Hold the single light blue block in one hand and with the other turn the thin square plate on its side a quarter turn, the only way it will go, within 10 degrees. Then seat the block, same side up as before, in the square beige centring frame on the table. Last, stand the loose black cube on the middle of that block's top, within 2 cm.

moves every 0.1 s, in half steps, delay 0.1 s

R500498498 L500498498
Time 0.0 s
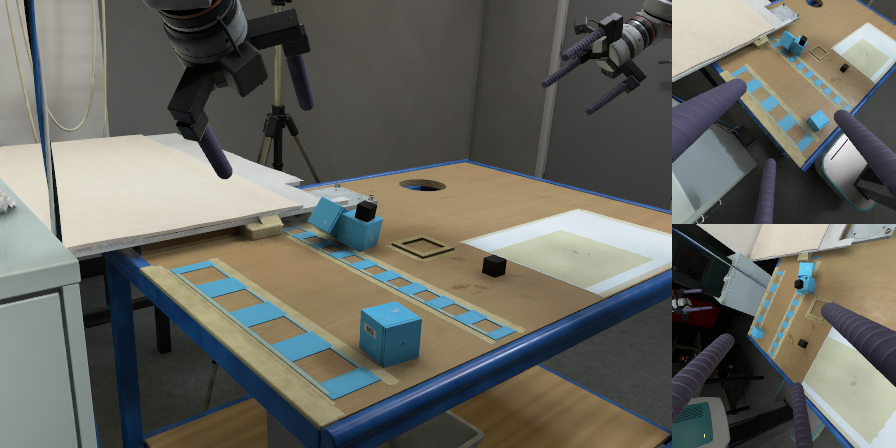C518 R613524544420553472473511596116e731475491 L482524415513567573596473507116e553430343

L504510502496502504500e501500524
L508530508492506512500e508498556
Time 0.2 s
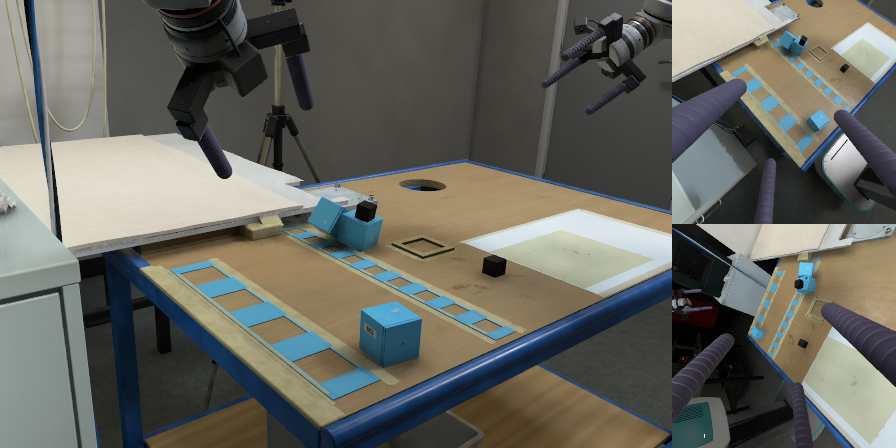C518 R613524544420553472473511596116e731475491 L482524415513567573596474507116e553430343

R502498498 L515550519487508518500e519498595
L521566525483510523500e527500609
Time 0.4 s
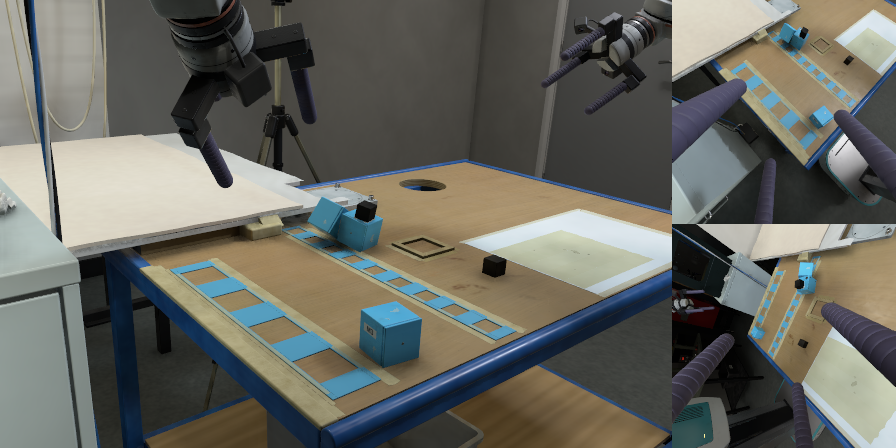C518 R613524544420553472473511596116e730475491 L483529416511571570598479505116e554430349

L531576529479510527500e533504597
L541580529479508527491e537506579
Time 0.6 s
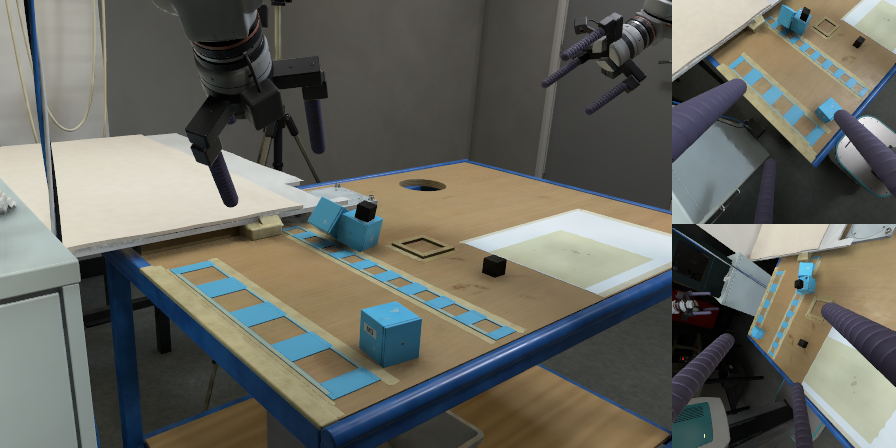C518 R613524544420553472473511596116e731475491 L485537420507577564599489502116e557430361

L549582528483506525500e538506571
L553582526485504524485
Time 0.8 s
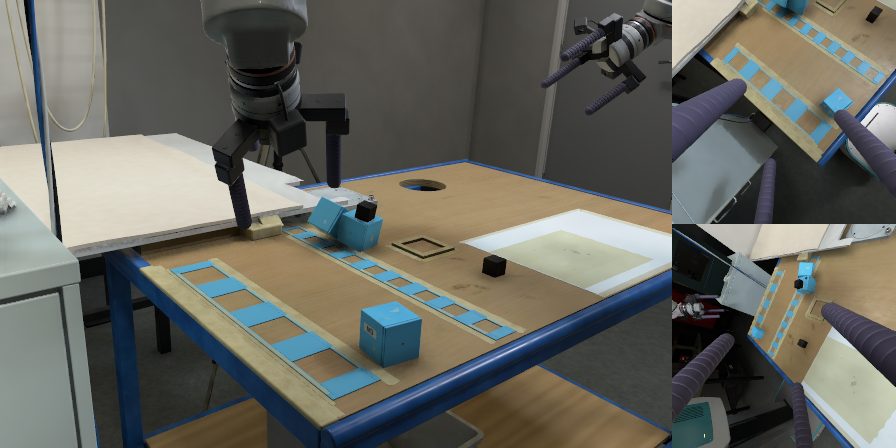C518 R613524544420553471473511596116e731475491 L490546424501582558600499500111e562430369

L559578524485500522500
L563574522487498520494e535510547
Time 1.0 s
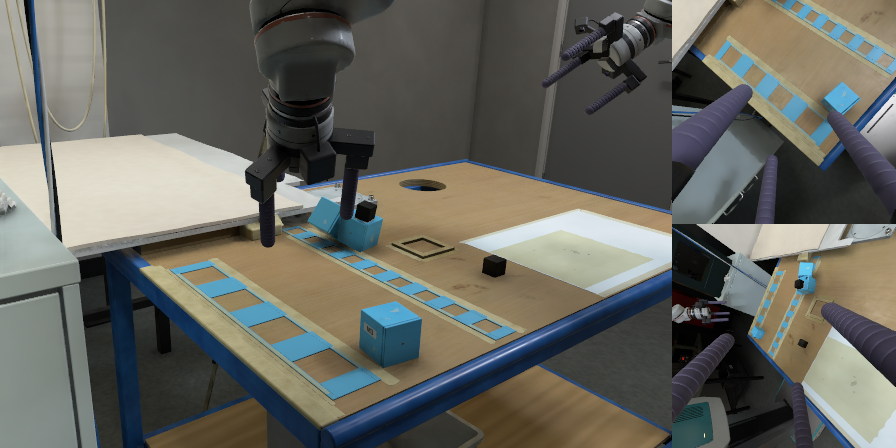C518 R613524544420553472473511596116e731475491 L496555427494585553600508498101e565431376

L567570520489496516500e529512543
L569566518492494512500e519510533
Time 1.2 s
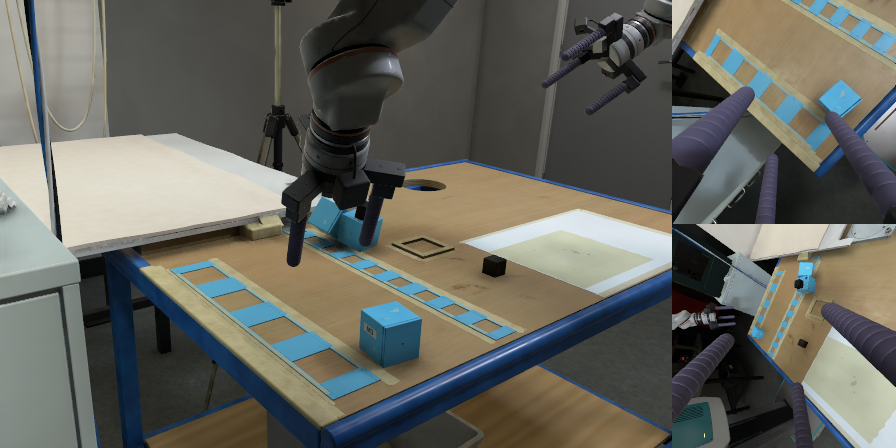C518 R613524544420553471473511596116e731475491 L503564430488586549599514499095e569431381

L566558516494494510500e503508518
L558548512494496508500e509512526
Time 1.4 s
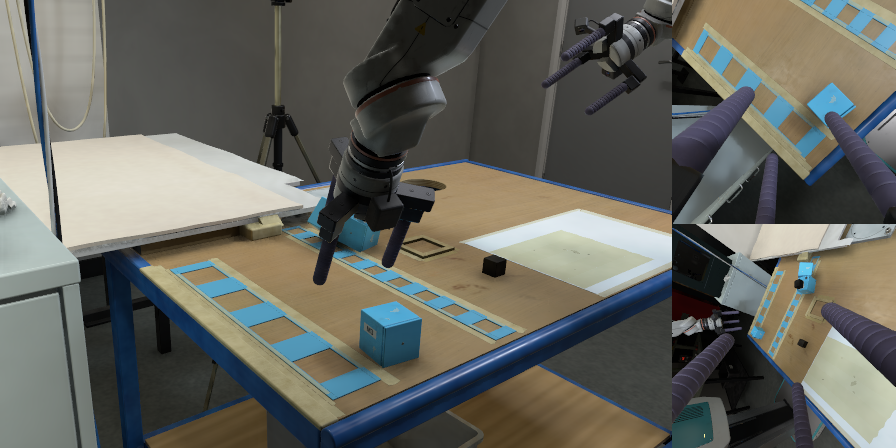C518 R613524544420553471473511596116e731475491 L511571432483587545598519501095e572432384

L554542510496496506493
L552538508496494504500e544524559
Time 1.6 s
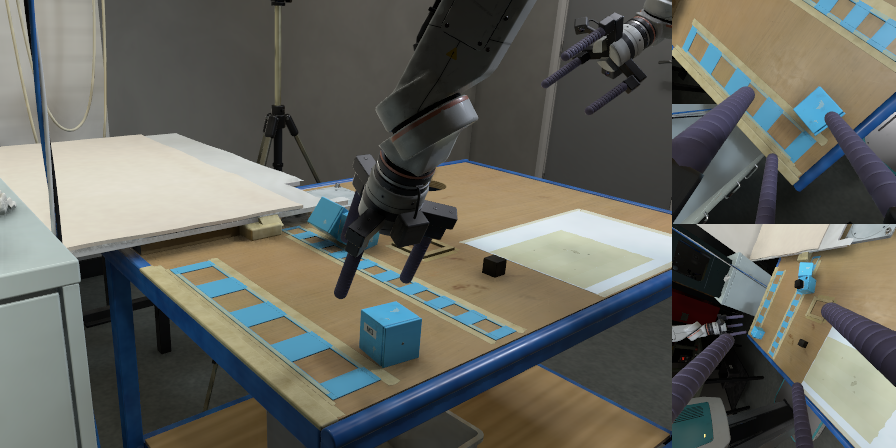C518 R613524544420553472473511596116e731475491 L517576433480588543598521502090e573433387

L548534508498494504500e535522547
L532524505500496502500e517516529
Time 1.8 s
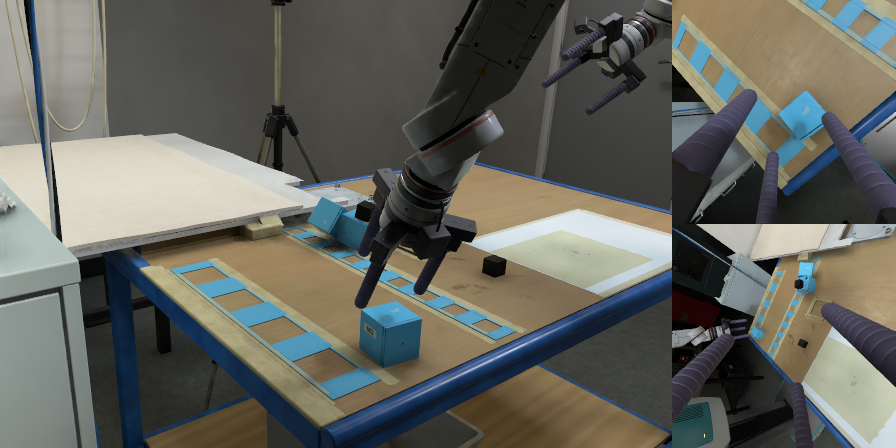C518 R613524544420553471473511596116e731475491 L523580435477588541597523504088e579436393

L512510500e504508510
L502500498500500500500e496502502
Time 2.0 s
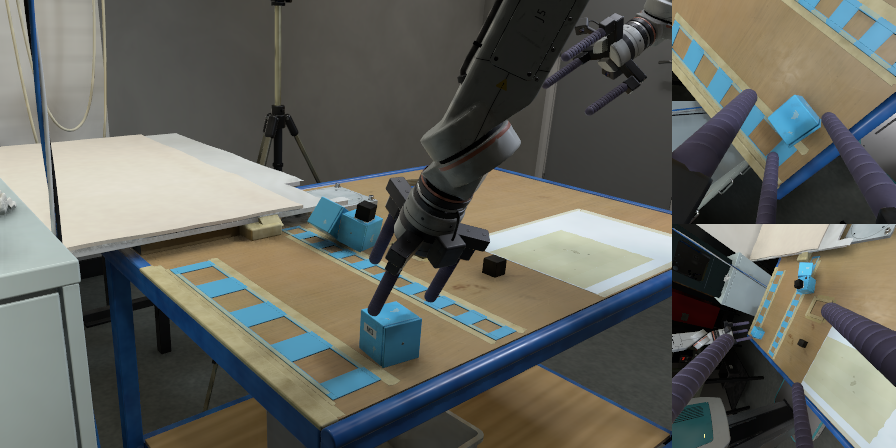C518 R613524544420553471473511596116e731475491 L526583435476588540597524505088e581438397

hold
hold
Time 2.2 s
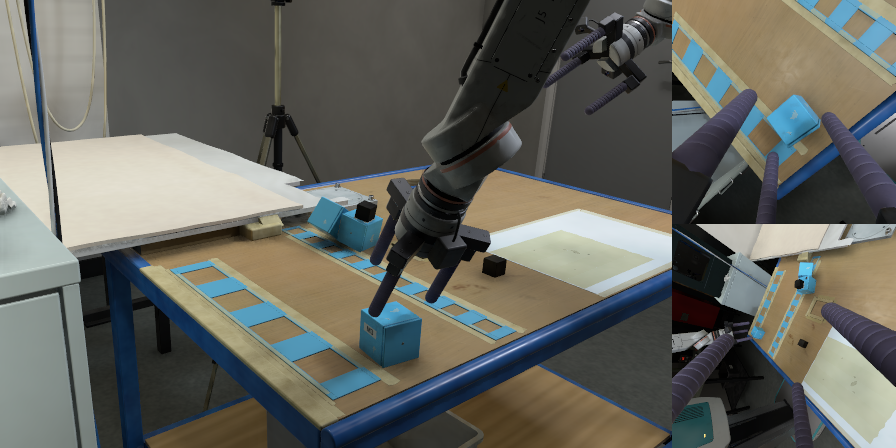C518 R613524544420553472473511596116e731475491 L526583435476588540597524505088e582438397

hold
hold
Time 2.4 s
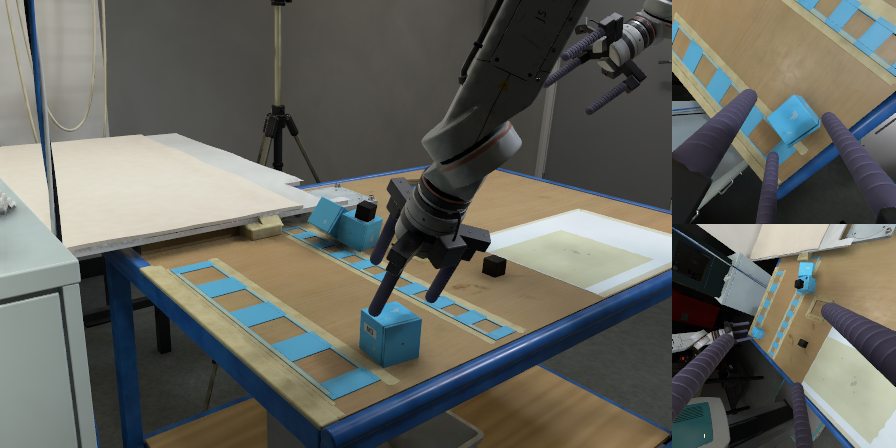C518 R613524544420553471473511596116e731475491 L526583435476588540597524505088e582438397

hold
L498498496
hold
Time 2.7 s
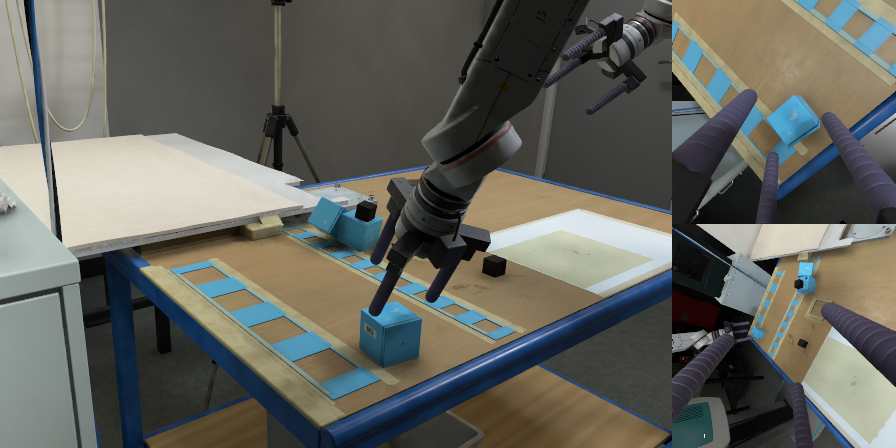C518 R613524544420553471473511596116e731475491 L526583435476588540597524505088e581438397

L500498496
hold
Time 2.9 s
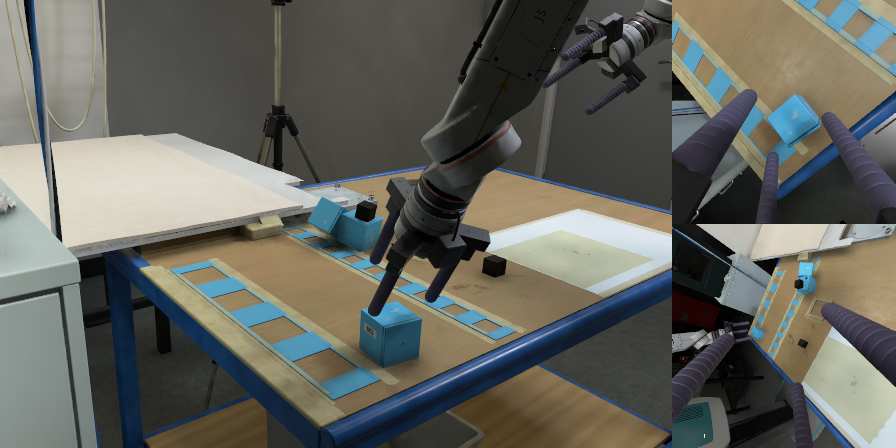C518 R613524544420553471473511596116e731475491 L526583435476588540597524505088e581438397

hold
L494518508
L489540516e473534541
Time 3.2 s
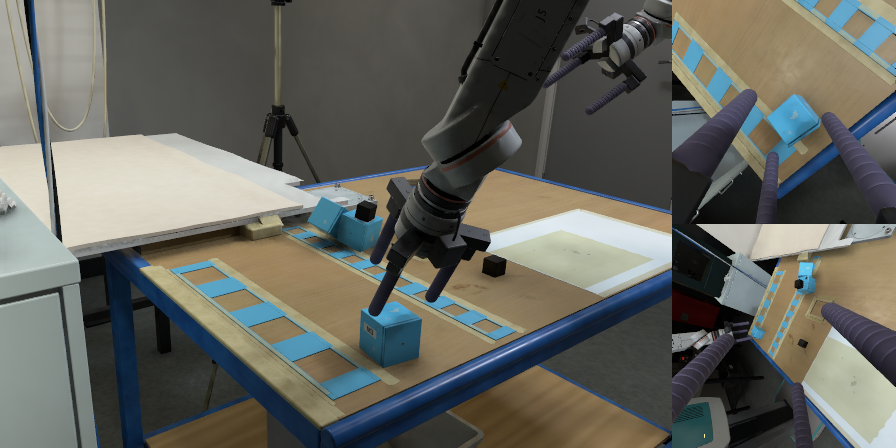C518 R613524544420553471473511596116e731475491 L526583435476588540597524505088e581437396

L485550522e463540543
L485548522e461540539
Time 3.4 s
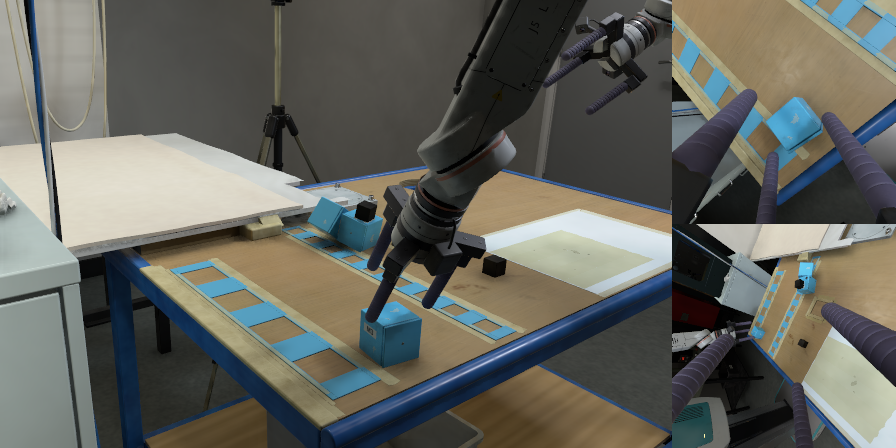C518 R613524544420553472473511596116e731475491 L525587437476588540597524505088e579441401

L487544518e461538533
L489536516
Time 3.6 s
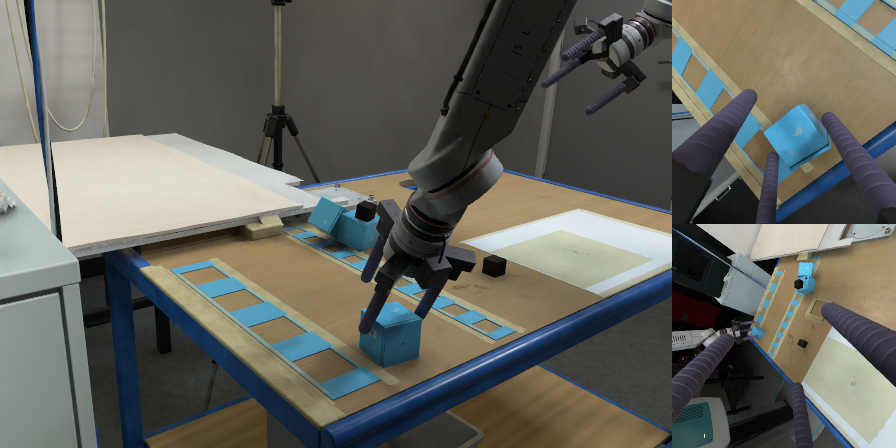C518 R613524544420553472473511596116e731475491 L523593440476588540597524505088e574445405

L494520508
hold
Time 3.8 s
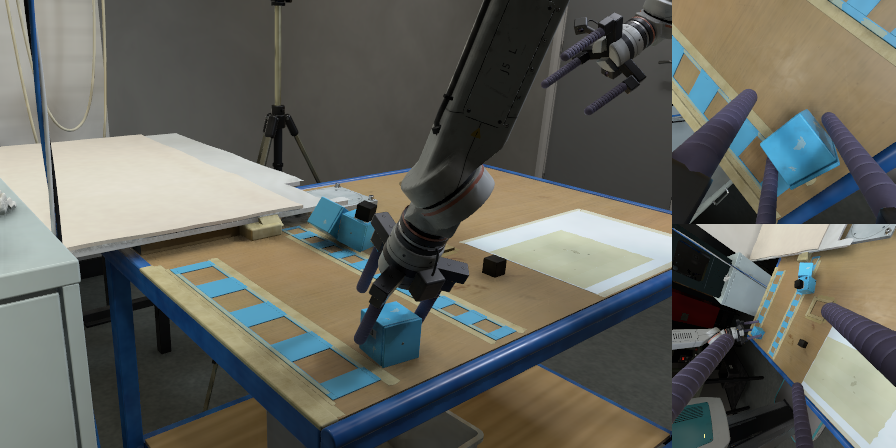C518 R613524544420553472473511596116e731475491 L522597442476588540597524505088e571449408

hold
L500498496502500500467
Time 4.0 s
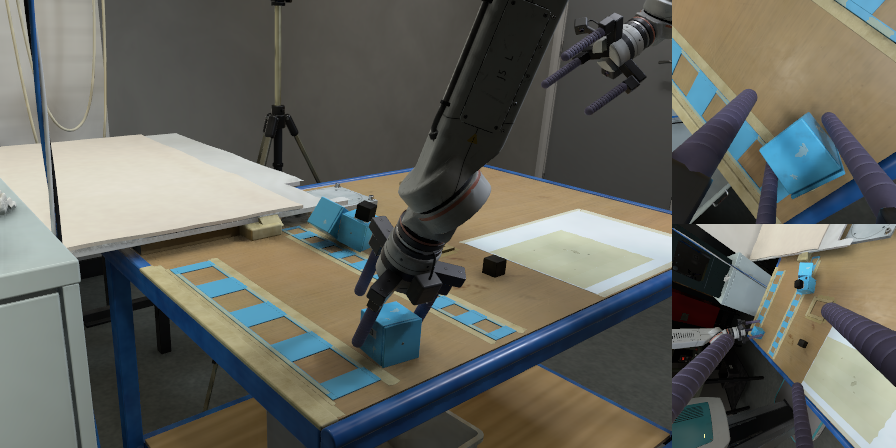C518 R613524544420553472473511596116e731475491 L521598442476588540597524505088e571450409

L500500498
hold
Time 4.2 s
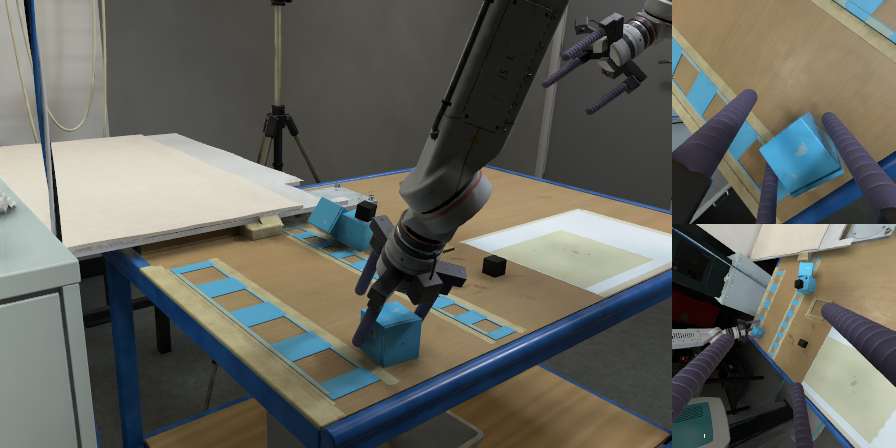C518 R613524544420553472473511596116e731475491 L522598442476588541597524505088e571450409

hold
R496500494500502500500 L500494498
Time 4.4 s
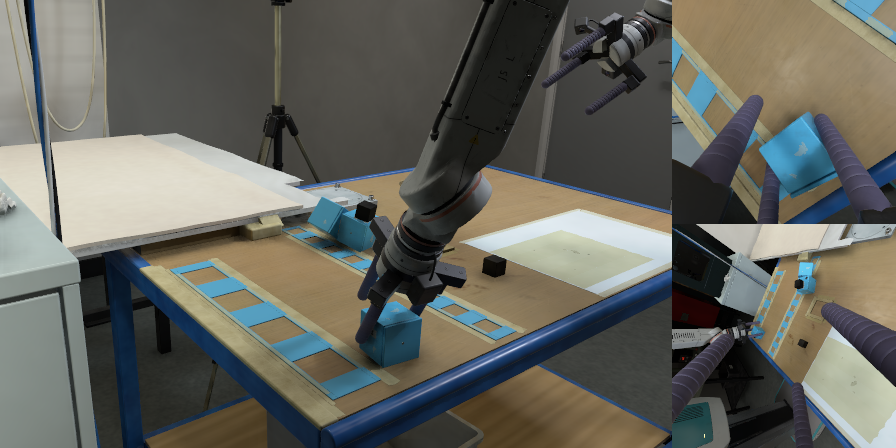C518 R613524544420553471473511596116e731475491 L522598442476588541597524505071e571450409

R475512479502508502500 L500472498
R453524464502516504500 L500448502500498498500
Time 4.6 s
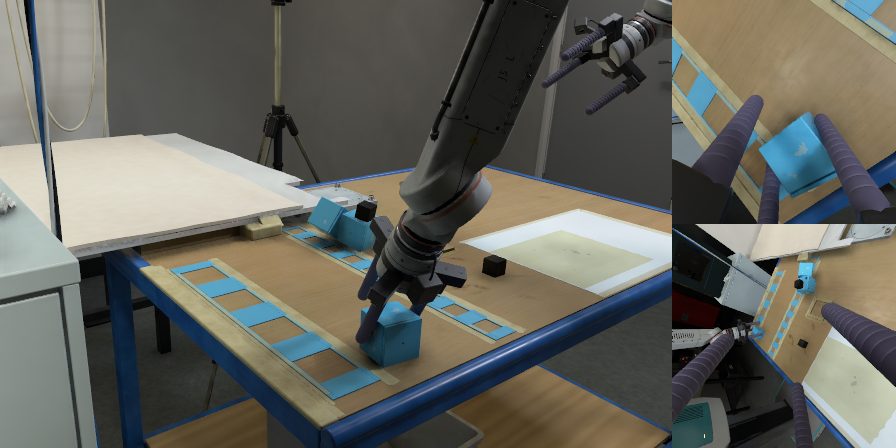C518 R612524544420553472474511596116e731475491 L522598442476588541597524505071e571450409

R443528454502522504500 L503438518500494492500
R442530450504524504500 L505440536500490488500
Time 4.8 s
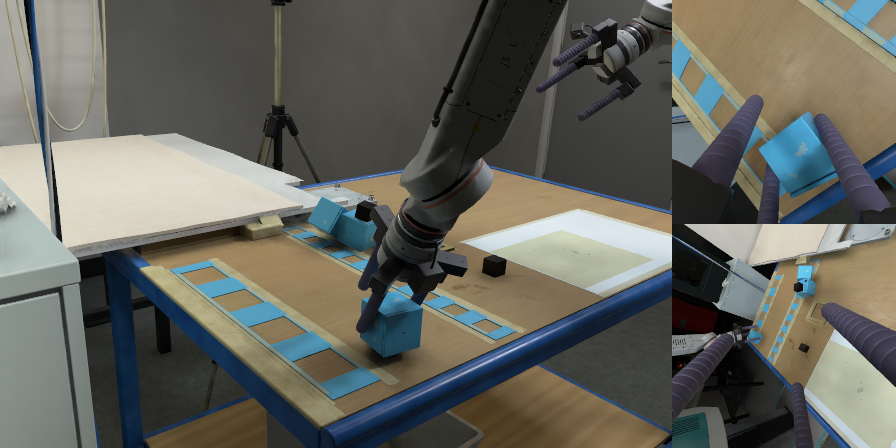C518 R607527541418552477479510597116e732475490 L522592443476588541597524506071e571445404

R442532450504524506500 L506454556501488484500
R444532452502524506500 L510472570501486480500
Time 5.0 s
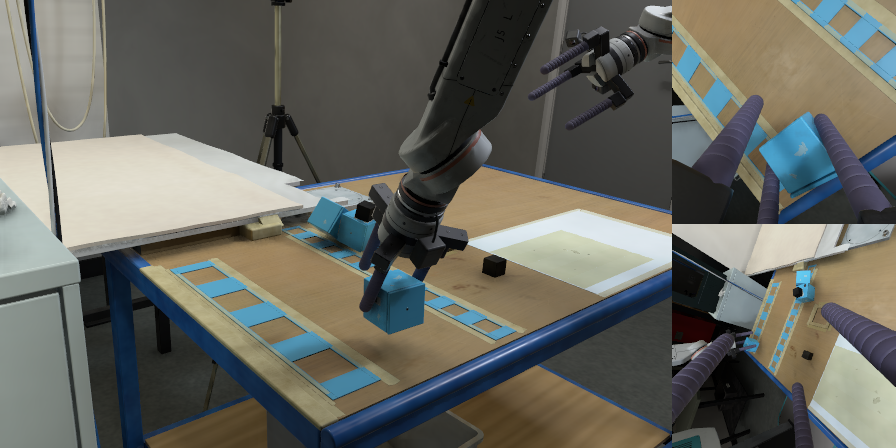C518 R601531535415551485487509599116e732473489 L522586447478589540598519510071e567440394

R448532450502524506492 L509484578503484478500
R450532446502524506500 L509488580503482476500
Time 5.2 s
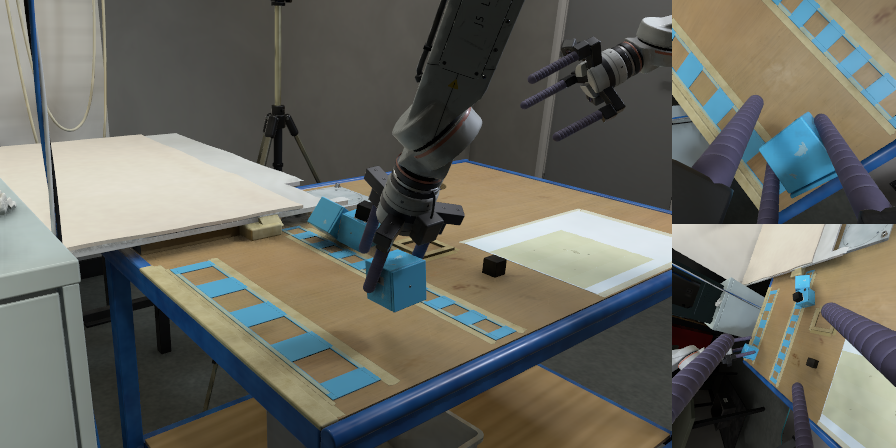C518 R595534530413549492496508600116e732473489 L523583455483591539598512515071e556439387

R450532442504526506487 L511486578503482476500e405550477
R454530440504524504500 L512484576503482476500e424552492
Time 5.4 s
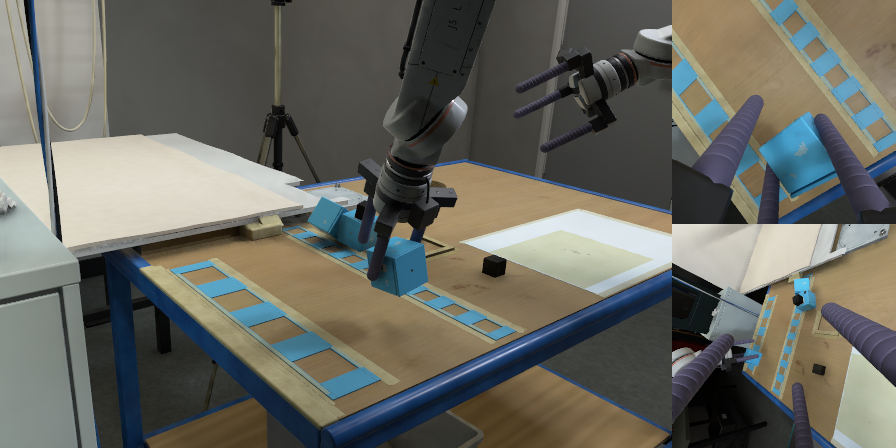C518 R589538525412547501505507600115e730472490 L524582464488592538598503522071e546443384

R458528441502524504500 L512486576505482478500e442552508
R462528443502524506496 L514488576505484478500e453552517
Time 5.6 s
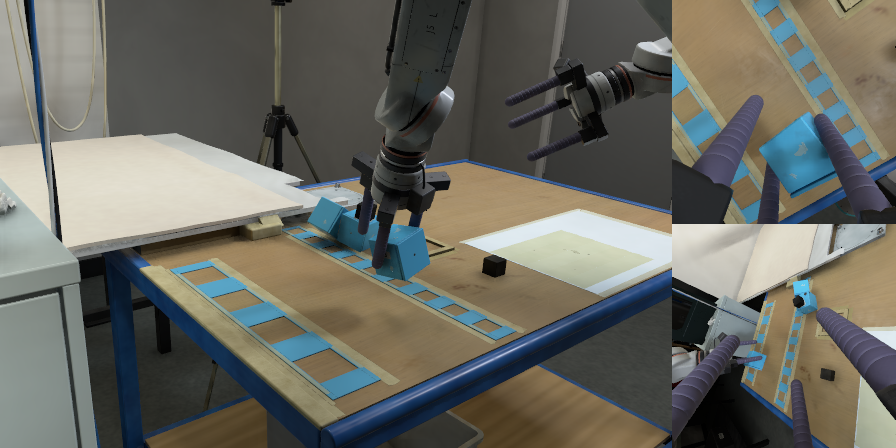C518 R584542519411545509514506599103e727471491 L525580473494592538596495529071e538448382

R464528443502522506500e445506528 L512488572503484478500
R468526441502522504500e433498526 L512488572503484478500
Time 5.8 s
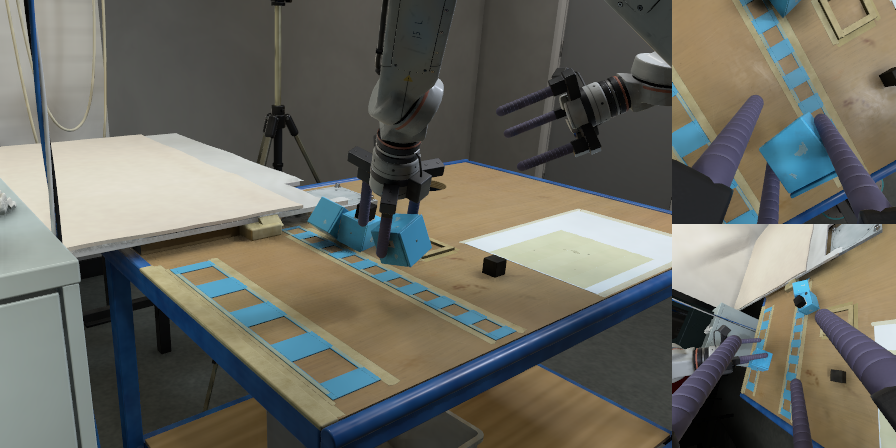C518 R579545513412544518523506597099e723472494 L527579481499592539593487535071e533453384

R468522439504522504495e421498527 L510488566503484480500
R470524439504522506500e409498527 L508488556503488484500
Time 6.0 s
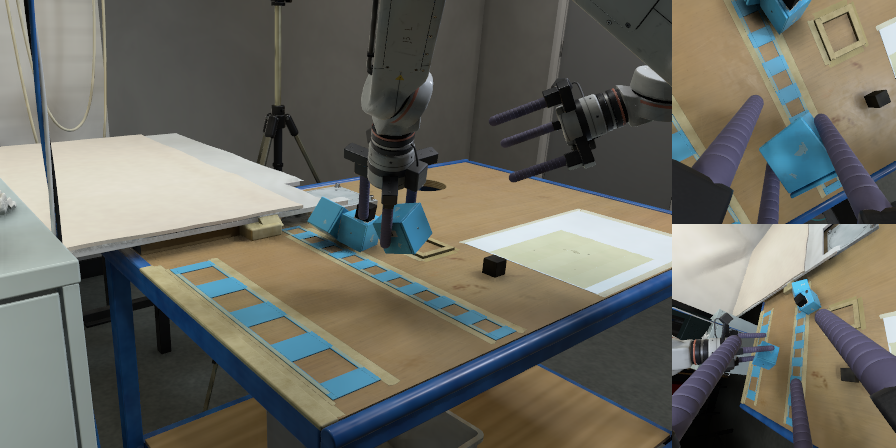C518 R575548506413542525530506595099e716471496 L528578490504592539589479541071e530459387

R472524439502520506496e395496521 L508488548502490486500
R476522441502520506500 L505492532502492490500
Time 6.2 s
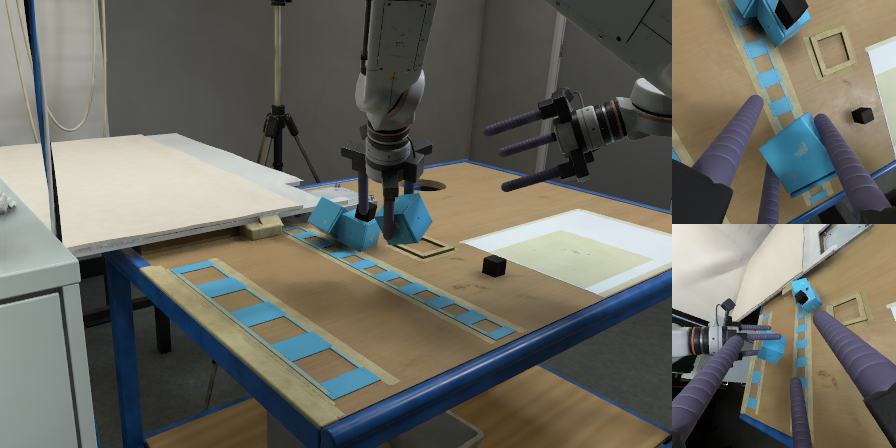C518 R572551500415540533538505592094e706471499 L529577496508591540585473545071e529462390

R476522441502522506500
R476524441502522504495
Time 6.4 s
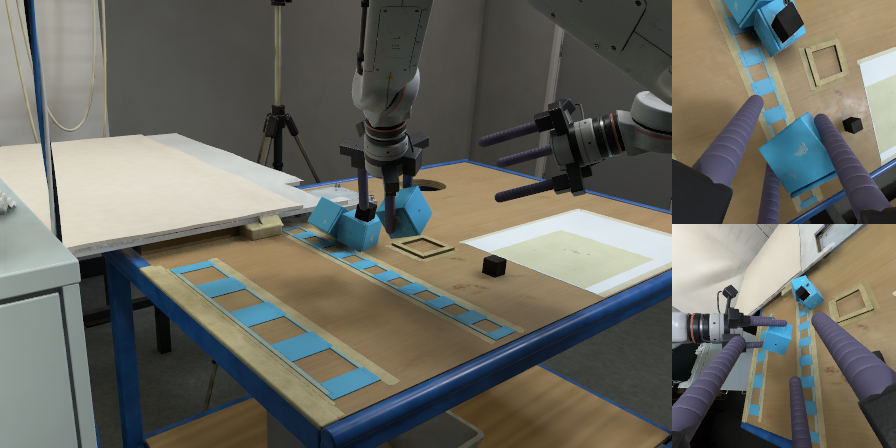C518 R569554494417539539545506589090e694470500 L529577501510591541582469548071e528465391

R468526449504520504500e372526500 L502496496
R457532457504520504500e380560508
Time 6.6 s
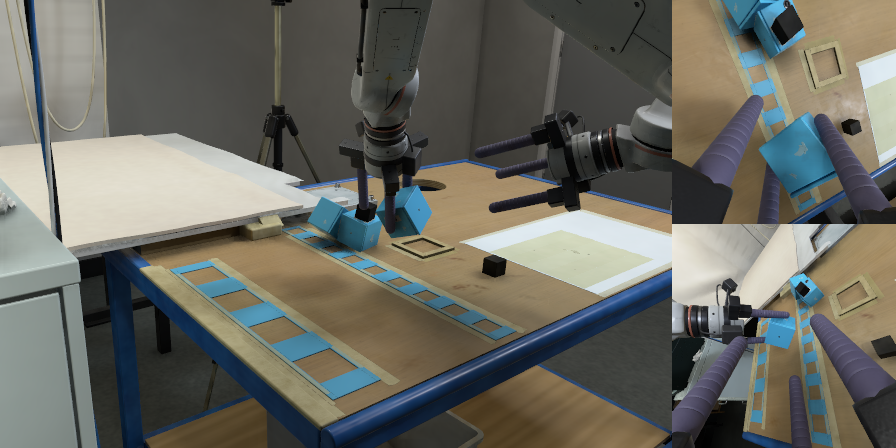C518 R566557487419537546552506585085e679470500 L529577501510591541582469548071e528465391

R449536476502518504496e396570507
R440536504502514504500
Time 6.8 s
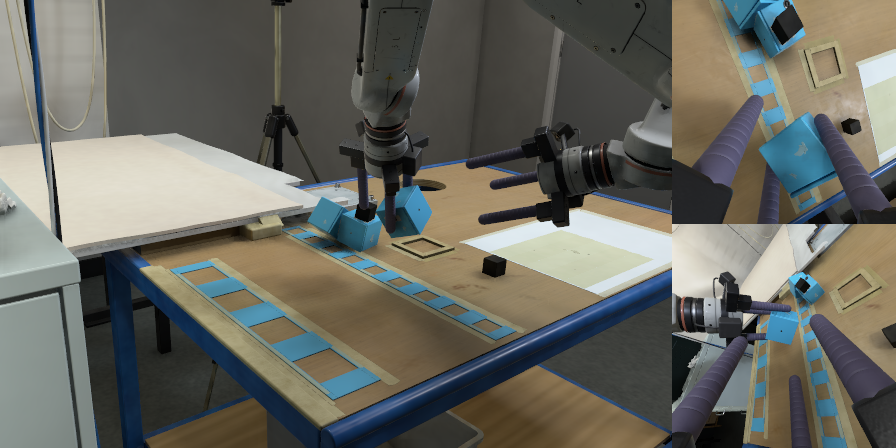C518 R562561482423535553558506581085e666476501 L529576501510590541582469548071e528465391

R439532522
R449524528500502502500
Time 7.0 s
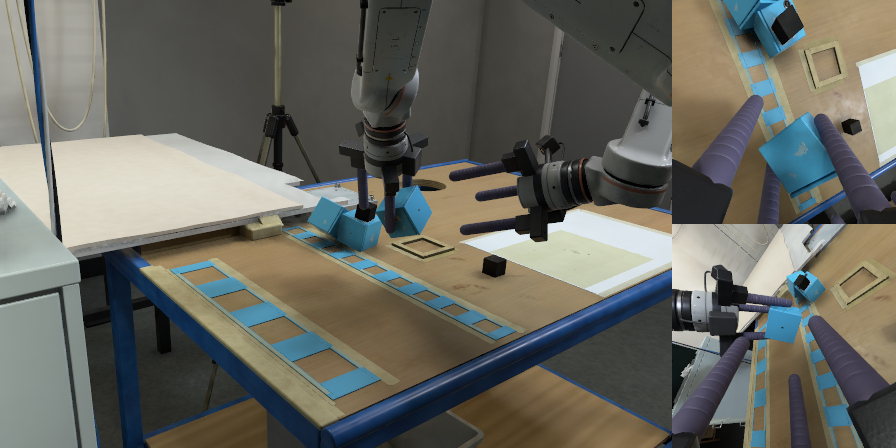C518 R555565482425534557563507578081e656482500 L529577501510591541582469548071e528465392

R469514525
R490504512
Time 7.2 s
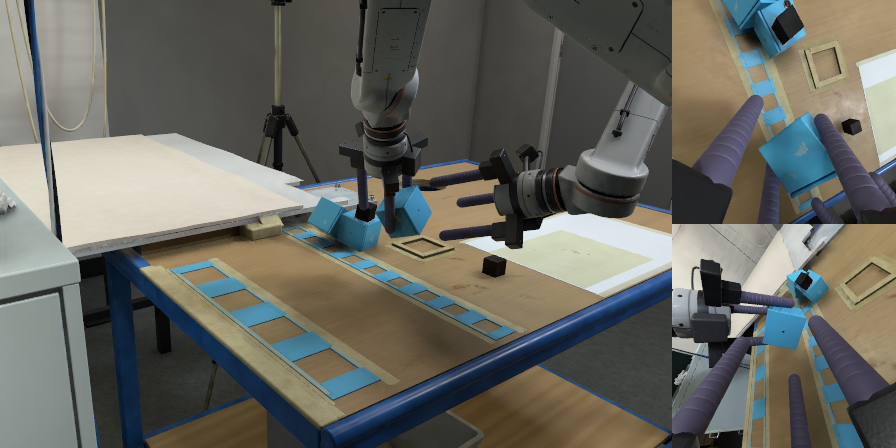C518 R548568485426534558563507577081e653486500 L529577501510590541582469548071e528465391

hold
hold
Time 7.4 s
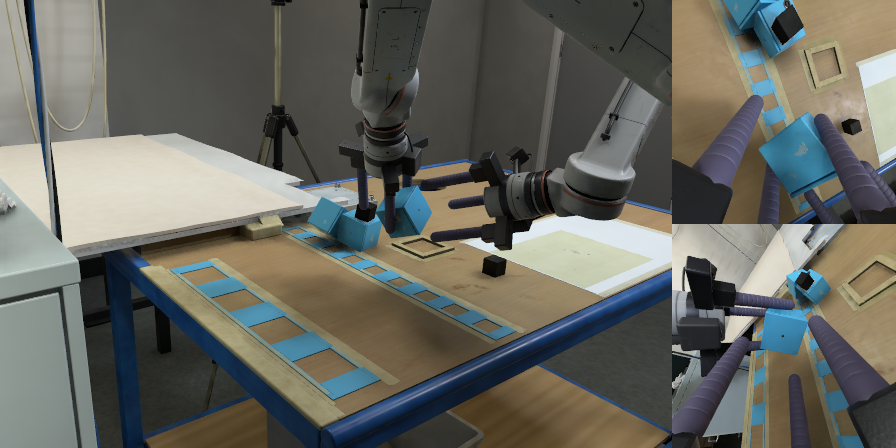C518 R547569487426534558563507577081e652487501 L529577501510590541582469548071e528465391

hold
hold
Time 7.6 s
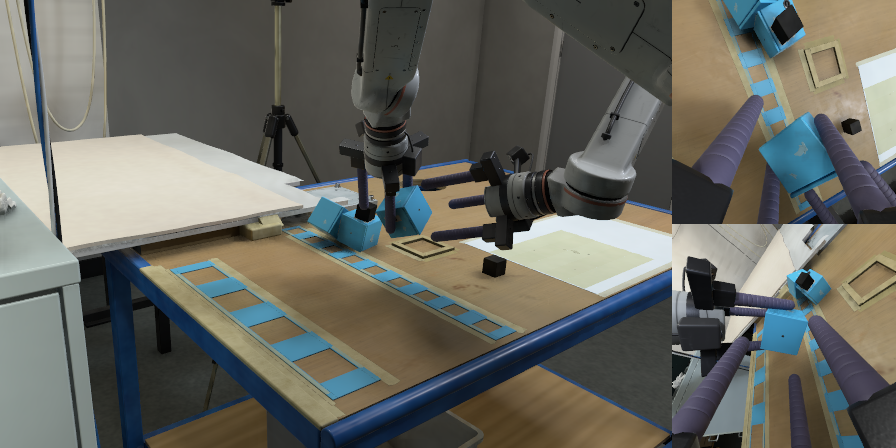C518 R547569487426534558563507577081e652487501 L529577501510590541582469548071e528465391

R502496500 L504498500
hold
R502496498
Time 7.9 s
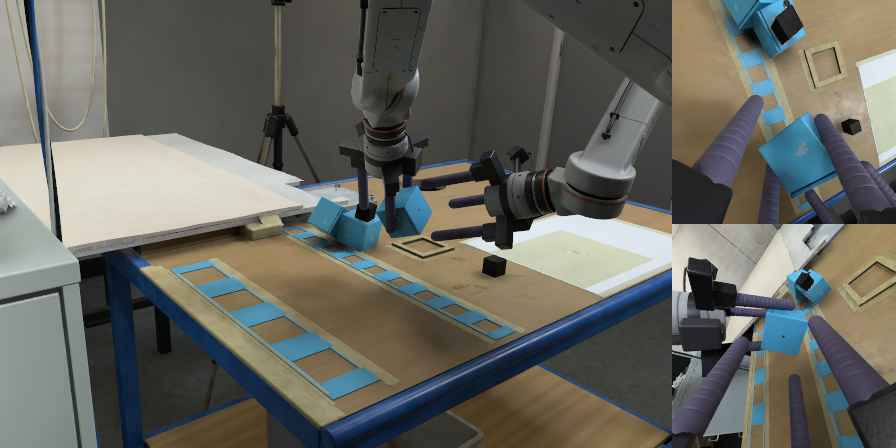C518 R547569487426534558563507577081e653487501 L529577501510590541582469548071e528465391

hold
hold
R490504510
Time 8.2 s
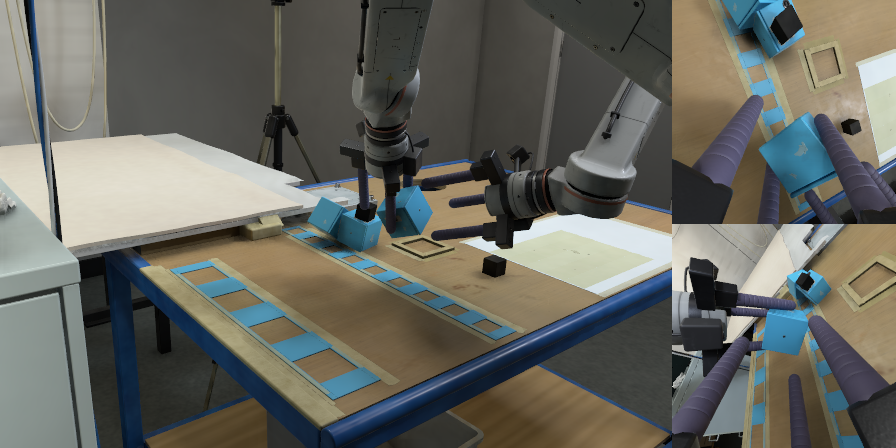C518 R547569487426534558563507577081e653487501 L529577501510590541582469548071e528465392

R475510521502500500500
R471512523
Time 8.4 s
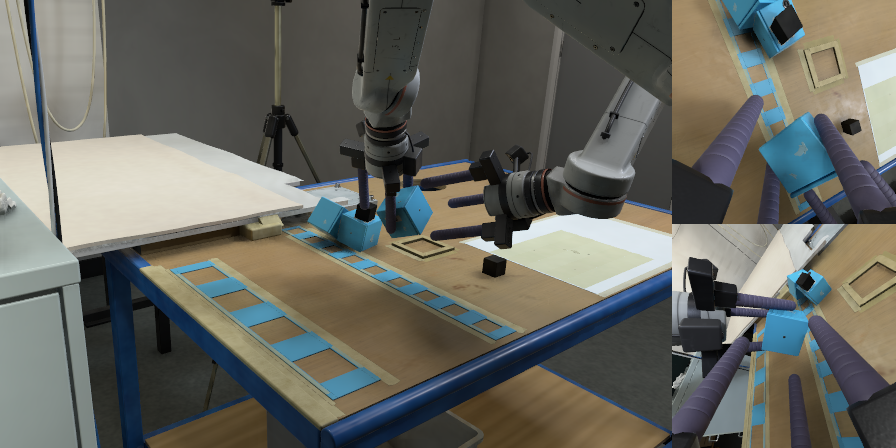C518 R546569488426534558563507577081e653487501 L529577501510590541582469548071e528465392

R475510519
R486504512
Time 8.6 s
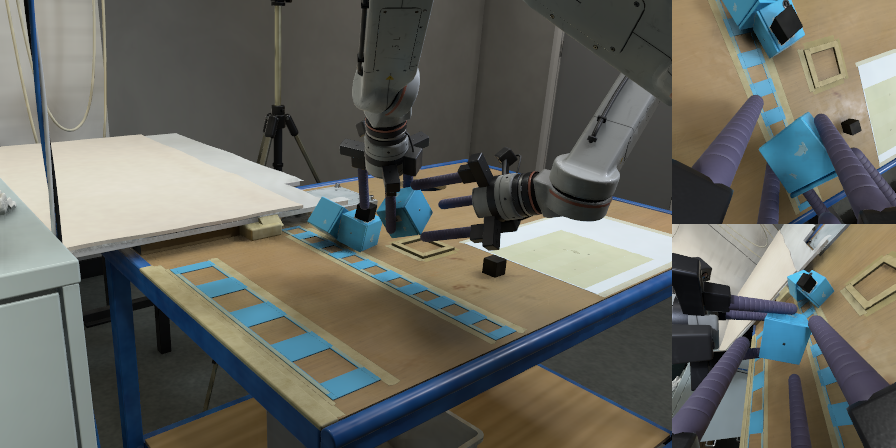C518 R542571491426533558563506577081e651489501 L529577501510590541582469548071e528465392

L502496498
hold
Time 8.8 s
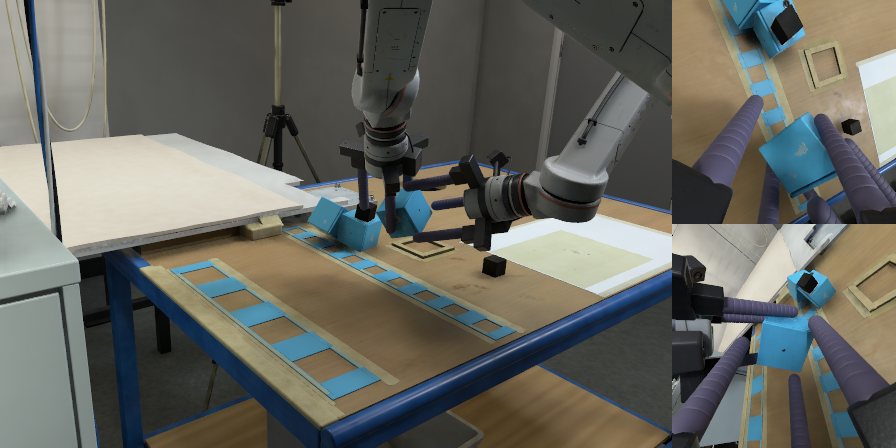C518 R540572492426533558563506577081e651491501 L529577501510591541582469548071e528465392

R504498498500500500485
hold
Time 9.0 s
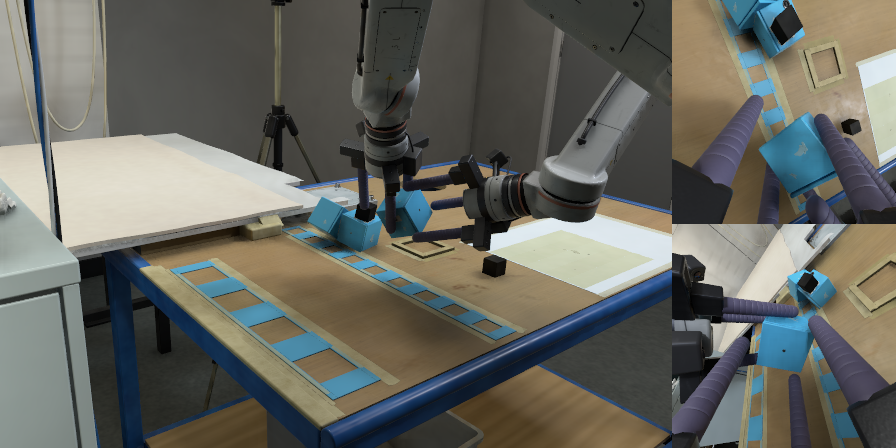C518 R540571492426533558563506577081e651491501 L529577501510590541582469548071e528465392

hold
R500498498
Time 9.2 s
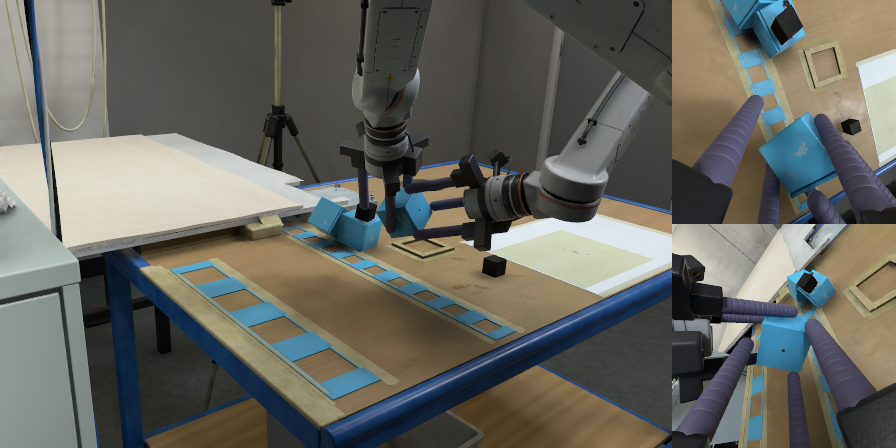C518 R540572492426533558563506577070e651491501 L529577501510590541582469548071e528465392

hold
R502498498496502504500
R502498498492504508500
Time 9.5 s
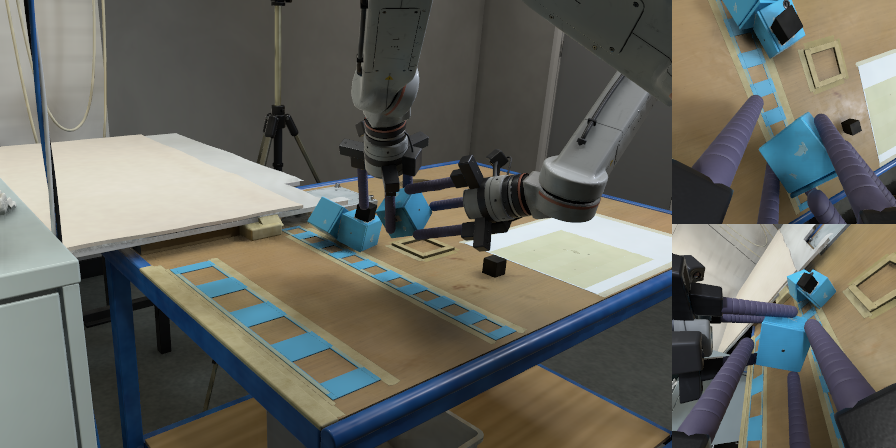C518 R540572492426533558563506577070e651491501 L529577501510590541582469548071e528465392

R502498498484508513500
R500498498475512519500
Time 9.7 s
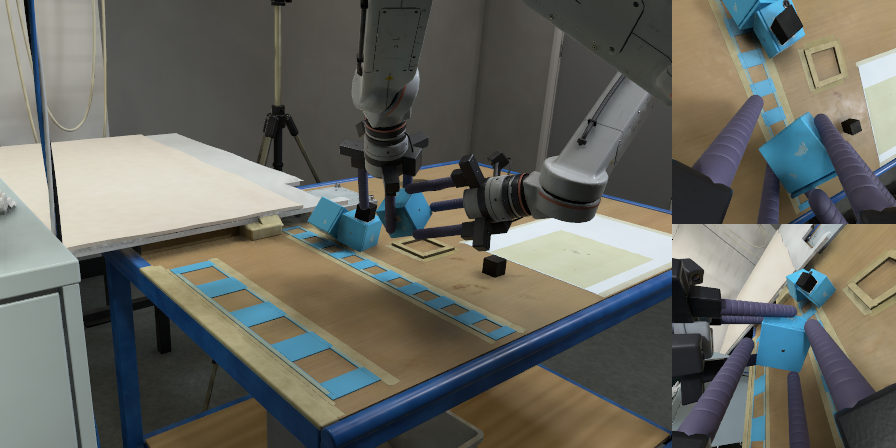C518 R540572492426533558564510576070e651492502 L529577501510591541582469548071e528465392

R500498498465516529500
R502498498455520537500
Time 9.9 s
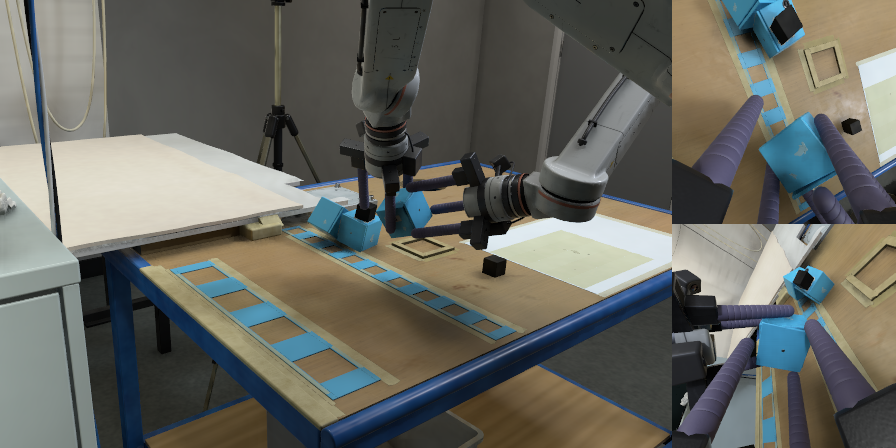C518 R540572492426533559566522571070e653495503 L529577501510591541582469547071e528465392

R502498498445524544500
R500498498440526550500e529574517
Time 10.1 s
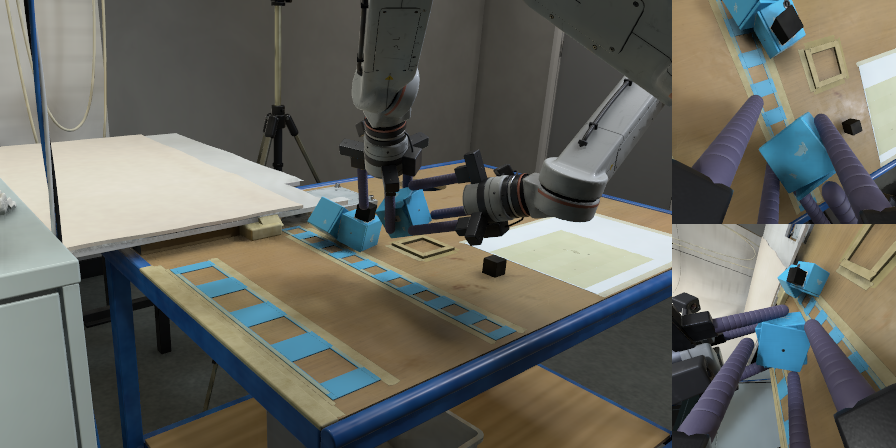C518 R540572492426533559567542560069e656501505 L529577501510591541582469548071e528465392

R500498498438528552500
R500498498438526550500
